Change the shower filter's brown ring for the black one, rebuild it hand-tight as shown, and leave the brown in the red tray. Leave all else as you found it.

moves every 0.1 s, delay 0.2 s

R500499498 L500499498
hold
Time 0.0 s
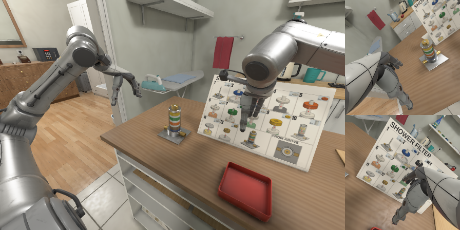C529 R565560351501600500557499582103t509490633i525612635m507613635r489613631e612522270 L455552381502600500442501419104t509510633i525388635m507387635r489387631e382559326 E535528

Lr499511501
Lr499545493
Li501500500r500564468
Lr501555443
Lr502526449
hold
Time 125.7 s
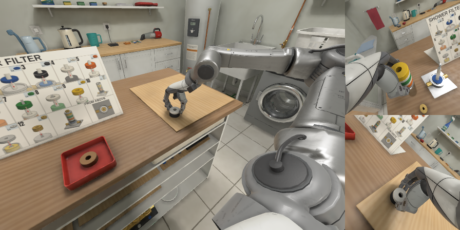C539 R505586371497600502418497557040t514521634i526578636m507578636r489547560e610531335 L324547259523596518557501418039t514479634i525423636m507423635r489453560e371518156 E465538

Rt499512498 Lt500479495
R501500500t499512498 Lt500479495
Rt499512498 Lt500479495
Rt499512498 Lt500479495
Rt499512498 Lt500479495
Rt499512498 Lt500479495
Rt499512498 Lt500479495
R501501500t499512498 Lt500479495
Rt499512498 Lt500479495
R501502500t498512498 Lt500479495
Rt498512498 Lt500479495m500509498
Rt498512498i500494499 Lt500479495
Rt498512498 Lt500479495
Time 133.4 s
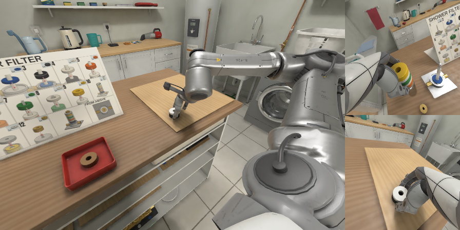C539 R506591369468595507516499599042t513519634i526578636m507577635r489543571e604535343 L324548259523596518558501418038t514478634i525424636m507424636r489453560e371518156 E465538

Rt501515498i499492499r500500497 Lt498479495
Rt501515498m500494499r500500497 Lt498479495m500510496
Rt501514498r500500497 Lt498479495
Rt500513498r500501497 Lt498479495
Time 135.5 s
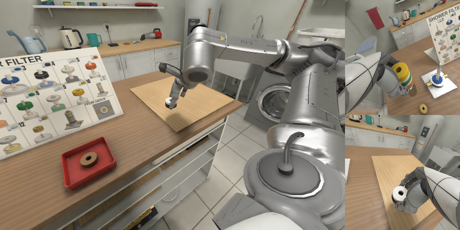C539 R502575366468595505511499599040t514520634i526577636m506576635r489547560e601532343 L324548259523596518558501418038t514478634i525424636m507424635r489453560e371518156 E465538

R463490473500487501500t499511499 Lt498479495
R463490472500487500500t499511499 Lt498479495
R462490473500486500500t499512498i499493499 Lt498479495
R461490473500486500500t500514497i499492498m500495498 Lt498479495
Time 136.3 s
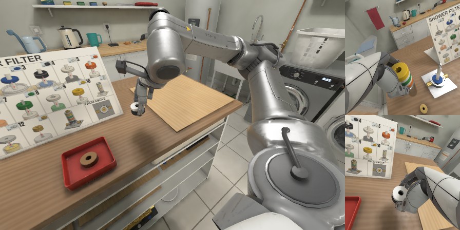C539 R472567345469595494475498597040t514520634i526577635m507576635r489547560e573534359 L324547259523596518558501418038t514478634i525424636m507424635r489453560e371518155 E465538

R463489472500486501500t499515498 Lt497479495
R463489473500486501500t499514498 Lt497479495
R463490473500486501500t500515497 Lt497479495
R463491473500487501500t500515497 Lt497479495
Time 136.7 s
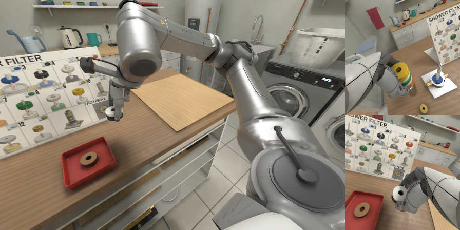C539 R456564333471595487457499590040t514521634i526577635m507576635r489547560e554534363 L324547259523596518558501418038t514478634i525424636m507424635r489453560e371518155 E465538

R463491473500487501500t500515497 Lt497479495
R462490474500487501500t500515497 Lt497479495m500509497
R461490476500489501500t500515497 Lt497479495
R460490478500491501500t500514497 Lt497479495i499511498
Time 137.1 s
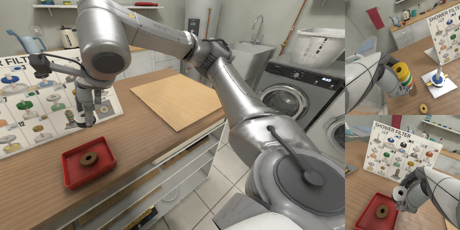C539 R442560324473595483442499582039t514521634i526577635m507576635r489547560e536533363 L324547259523596518558501418038t514478634i525424636m507424635r489453560e372518155 E465538

R460490479500493501500t500514497 Lt497479495
R460490479500495501500t500515498 Lt497479495
R460490480500495501500t500515498 Lt497479495i499511497
R459490481500495501500t500515498 Lt497479495
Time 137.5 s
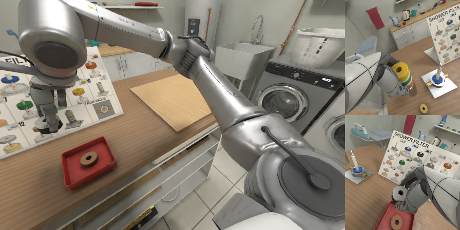C539 R423556313477595479431499572039t514521634i526577635m507576635r489547560e519531359 L324547259523596518558501418038t514478634i526424636m507424635r489453560e372518155 E465538

R459490482500495501500t500515497 Lt497479495
R459490482500495502500t500515497 Lt497479495
R459490482500495502500t500515497 Lt497479495
R459490482500495501500t500515497 Lt497479495
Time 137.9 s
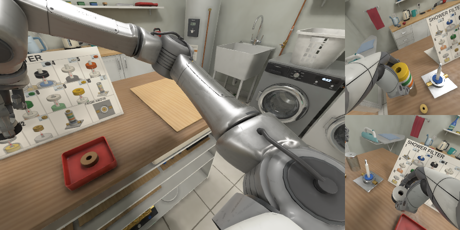C539 R406553305479595477426499567039t514521634i526577635m507576635r489547560e502528352 L324547259523596518558501418037t514478634i526424636m507424635r489453560e372518155 E465538

R459490481500495501500t500515497 Lt497479495
R459490481500495502500t500515497 Lt497479495
R459490482500496502500t500514497 Lt497479495
R458491482500496502500t500514497 Lt497479495
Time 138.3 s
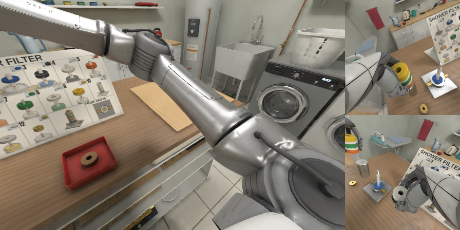C539 R390550299481595476421500562039t514521634i526577635m507576635r489547560e488525343 L324547259523596518558501418037t514478634i526424636m507424635r489453560e372518155 E465538

R457493483t500515497 Lt497479495
R457496484500499501500t500515498m499495499 Lt497479495
R461498487t500515498 Lt497479495
R467499491t500515498 Lt497479495
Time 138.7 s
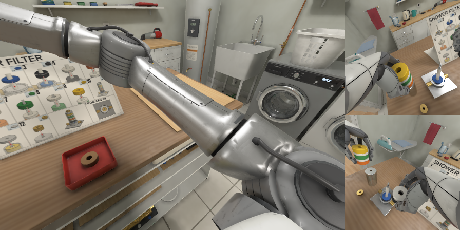C539 R370546290482595475417499556039t514521634i526577635m507576635r489547560e475523330 L324547259523596518558501418037t514478634i526424636m507424635r489453560e372518156 E465538

R475502494t499514497 Lt497479495
R482505496t499514497 Lt498479495
R489507498t499514497 Lt498479495
R495508499t499514497 Lt498479495
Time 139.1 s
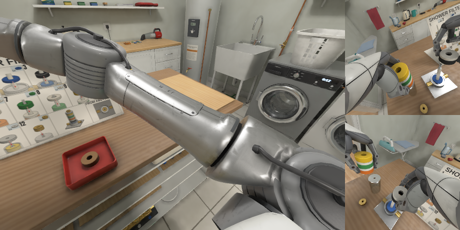C539 R357547286482595474417500556039t514521634i526577635m507576635r489547560e465523316 L325547260523596518558501418037t514478634i526424636m507424635r489453560e372518156 E465538

R500506500t499511498i499493499m500496499 Lt498479495
Rt499510498i499494499 Lt498479495
R502499500500500501500t499510498 Lt498479495
Rt499510498 Lt498479495
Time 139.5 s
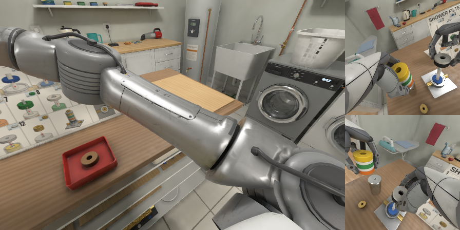C539 R354551286481595475418499557040t514521634i526578635m507576635r489547560e463525314 L325547260523596518558501418037t514478634i526424636m507424635r489453560e372518156 E465538

Rt499510498m500497499 Lt498479495
Rt499510498 Lt498479495 E510498
Rt499510498 Lt498479495 E532495
Rt499510498 Lt498479495 E565491
Rt498510499 Lt498479495 E599486
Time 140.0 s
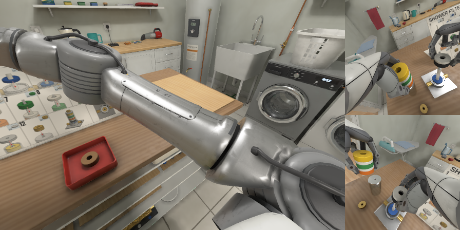C539 R354551286481595475418498557040t514521634i526578635m507576635r489547560e464525314 L325547260523596518557501418037t514478634i526424636m507424635r489453560e372518156 E465538

Rt498510499 Lt498479495 E628482
Rt498510499 Lt498479495 E647479
Rt498510498 Lt498479495 E655478
Rt498510498 Lt498479495 E651478
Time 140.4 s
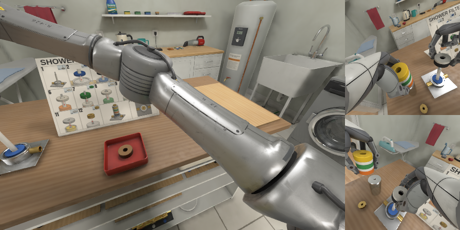C536 R382552331473595482441498581040t514520634i526578635m507576635r489547560e494526321 L345548316528596509527501404037t514478634i526424636m507424635r489453560e356519203 E485535

Rt498510498 Lt498479495i498511498 E636481
Rt498510498 Lt498479495 E610484
Rt498510498 Lt498479495 E575489
Rt498510498 Lt498479495
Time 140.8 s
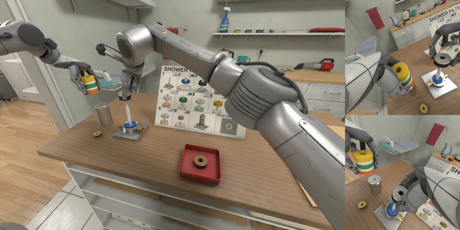C531 R465554381468595501500498600040t514521634i526578635m507576635r489547560e551528307 L427550390528596491465501406037t514478634i526424636m507424635r489453560e369521292 E520530

Rt498510498 Lt498479495i498511497
Rt498510498 Lt498479495
Rt498510498 Lt498479495
Rt498510498 Lt498479495
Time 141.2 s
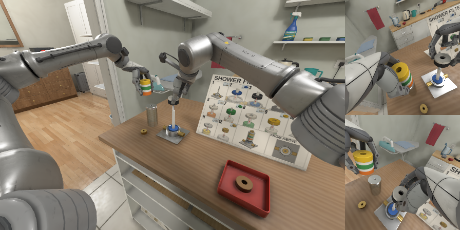C529 R506554385469595509525498597040t514521634i526578635m507576635r489547560e570529292 L471551404525596485443501418038t514478634i526424636m507424635r489453560e390522324 E535528

Rt498510499 Lt498479495
Rt498510499 Lt498479495
R500500498t498512498i499493499m501496499 Lt498479495
R500501498t498510498i499494499 Lt498479495
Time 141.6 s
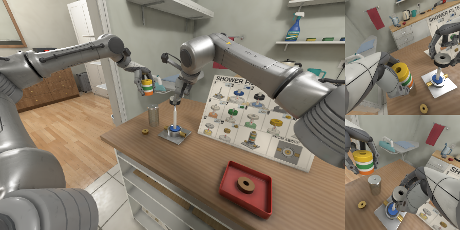C529 R507554385469595510525498597040t514521634i526578635m507576635r489547560e570529291 L472551404524596484442501418038t514478634i526424636m507424635r489453560e390522324 E535528

R500504498500500499500t498510498 Lt498479495
R500506498499500498500t498510498 Lt498479495
R500508498t498510498 Lt498479495
R500508499500500499500t498510498 Lt498479495
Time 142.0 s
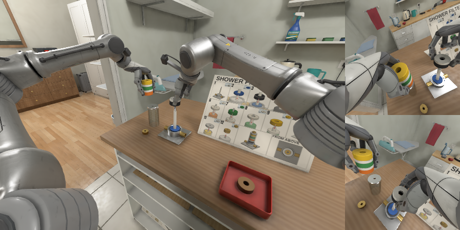C529 R507556385470595509525498597040t514520634i526578636m508576635r489547560e570529291 L472551404524596484442501418038t514478634i526424636m507424635r489453560e390522324 E535528

R500509499t498510498 Lt498479495
R500509499t498510498 Lt498479495
R500509498t498510498e499511503 Lt498479495
R500509498t498510498 Lt498479495
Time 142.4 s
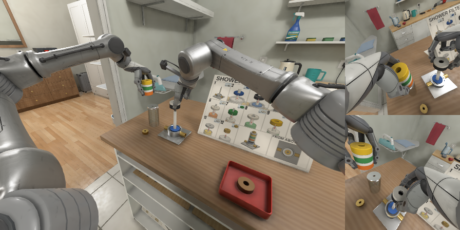C529 R507560385472595509525499597040t514520634i526578636m508576635r489547560e570531292 L472551404524596484442501418038t514478634i526424636m507424635r489453560e390522324 E535528

R500509498t498510499 Lt498479495
R500508498t498510499 Lt498479495
R500506498t498512498i499493499 Lt498479495
R500505498t498512498i499494499 Lt498479495
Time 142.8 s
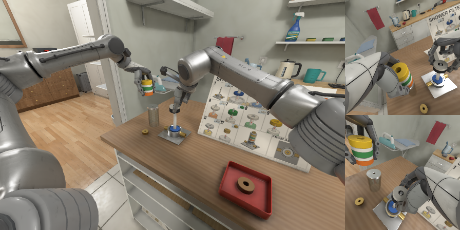C529 R506564385472595509525499597040t514520634i526578636m508576635r489547560e571534293 L472552404524596484442501418038t514478634i526424636m507424635r489453560e390522324 E535528

R500503498t498511498m500497499 Lt498479495
Rt498510498 Lt498479495
Rt498510498 Lt498479495
Rt498510498 Lt498479495
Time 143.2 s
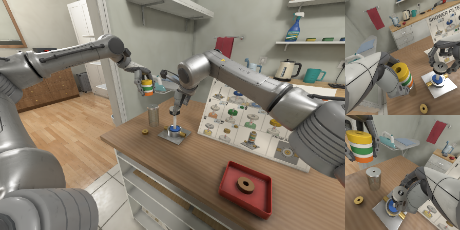C529 R506567385472595509525498597040t514520634i525577636m508576635r489547560e571536293 L472552404524596484442501418038t514478634i526424636m507424635r489453560e390522324 E535528

Rt498511498 Lt498479495
R499500498t498511499 Lt498479495
R499501498t498510499 Lt498479495
R500504498t498510499 Lt498479495
R500506498t498512498 Lt498479495
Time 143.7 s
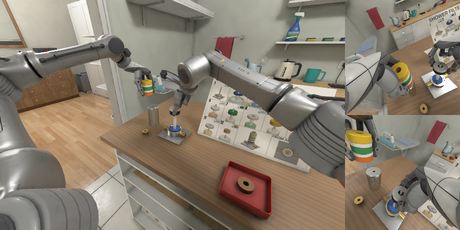C529 R506567385472595509525498597040t514520634i525577636m508576635r489547560e571536293 L472552404524596484442501418038t514478634i526424636m507424635r489453560e390522324 E535528

R499508498t498514497i499493498m499495499 Lt498479495
R499509498t498511498i499494499m499497500 Lt498479495
R499510498t498511498m500496499 Lt498479495
R500512499t498512498i499493499m500495499 Lt498479495
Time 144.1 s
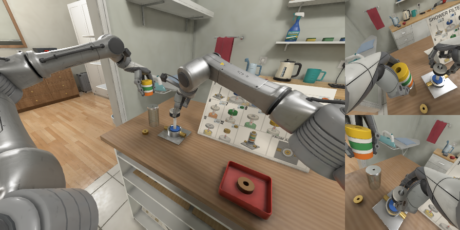C529 R506570385472595509525498597040t514521634i525577635m507576635r489547560e572537293 L472552404524596484442501418038t514478634i526424636m507424635r489453560e390522324 E535528

R500513499t498514497i499492498m500494498 Lt498479495
R499515498t498515497 Lt498479495
R499516498t498515497 Lt498479495
R499516498t498515497i500492499 Lt499479495
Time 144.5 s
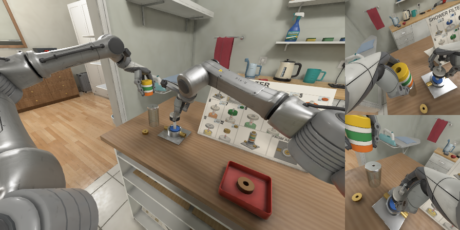C529 R506575385472595509525498597040t514521634i525577635m507576635r489547560e573540293 L472552404524596484442501418038t514478634i526424636m507424635r489453560e390522324 E535528

R499516498t498515497 Lt499479495
R500515499t497515497 Lt499479495
R500514499t497514497 Lt499479495
R500511499t497515497 Lt499479495
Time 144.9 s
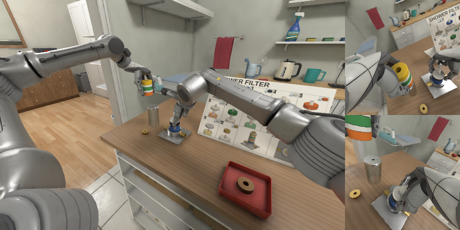C529 R506581385472595509525498597039t514521634i526577636m507576635r489547560e574543293 L472552404524596484442501418038t514478634i526424636m507424635r489453560e390522324 E535528

R500507499t497515497 Lt499479495
R500505498t497515497m500495499 Lt499479495
R500503498t497515497 Lt499479495
Rt497515497 Lt499479495
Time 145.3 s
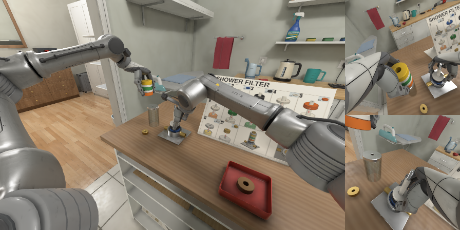C529 R506586385472595509525499597039t514520634i526577636m507576635r489547560e574546294 L472552404524596484442501418038t514478634i526424636m507424635r489453560e390522324 E535528

Rt497510498i499494499m500497499 Lt499479495
Rt497512498m500496499 Lt499479495
Rt497510498m500497499 Lt499479495
Rt498505499i500497499m500498499 Lt499479495
Rt500501500i501500500m500499500 Lt499479495
Rt500499500i500501500m500501500 Lt499479495
Lt499479495
Ri499501500m500501500 Lt499479495
